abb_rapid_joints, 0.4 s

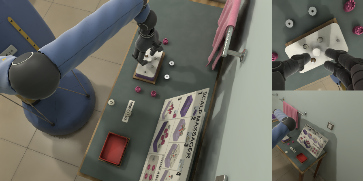R joints 120 -5 -107 91 -70 28 -62, 661 267 107, 1 0 -100, -35 -94 0, 31, tips 0 -27 177, 15 26 178, -15 26 178. Torso joints 481. Camera 942 -239 1114, -23 30 -93, 87 48 -5
MoveAbsJ [119.5,-5.5,-107.0,91.5,-69.6,28.3,-61.7], vmax, fine, tool0;
g_MoveTo 31.0;
Set_thumb [0.0,-27.4,176.9];
Set_index [15.2,26.3,178.3];
Set_middle [-15.2,25.8,177.5];
Set_torso [480.6];

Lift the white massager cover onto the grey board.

MoveAbsJ [119.3,-5.7,-107.1,91.2,-69.5,28.3,-61.8], vmax, fine, tool0;
g_MoveTo 24.5;
Set_thumb [0.0,-23.9,175.9];
Set_index [15.2,23.3,177.3];
Set_middle [-15.2,24.8,177.5];
